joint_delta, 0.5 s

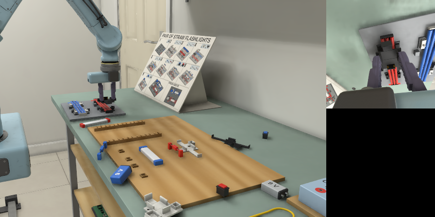R joints -49 41 -30 112 24 41 77, 483 213 65, 0 0 -100, -100 2 0, 30. Torso joints 526. Base. Camera 154 -877 333, 42 87 -27, 90 -44 0

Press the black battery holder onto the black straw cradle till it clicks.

R495511506493510494506470
